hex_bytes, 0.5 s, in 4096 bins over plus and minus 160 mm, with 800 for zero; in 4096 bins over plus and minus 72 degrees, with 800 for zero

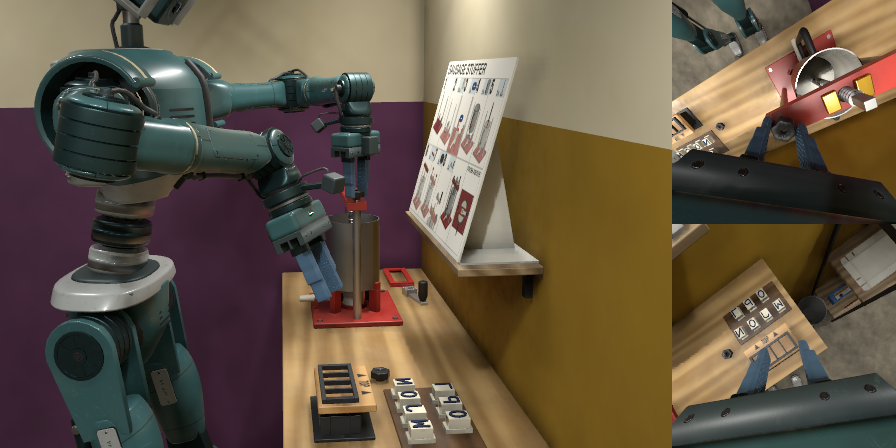R -15 300 1024, 40 91 -13, -32 0 -95, 40. L 39 238 1515, 0 100 -1, 60 1 80, 34. Base. Camera 1326, 0 20 98, 100 1 0

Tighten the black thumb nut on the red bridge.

800800800800800800A1E7F87FC800800800800C5F800800800
